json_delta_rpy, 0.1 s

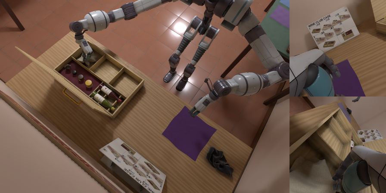R 843 -579 896, 37 -5 -93, 12 99 0, 0, tips 19 49 154, 30 66 156, 6 59 153. L 708 333 994, 0 -14 -99, -100 1 0, 50, tips 21 -23 153, 30 -93 154, 6 -93 155. Base. Camera 1326 247 2197, -36 -18 -91, -60 80 8

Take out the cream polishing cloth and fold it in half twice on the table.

{"right": {"position": {"x": -3.1, "y": 0.0, "z": 6.5}, "rotation": {"roll": -0.2, "pitch": -0.9, "yaw": -0.3}}}
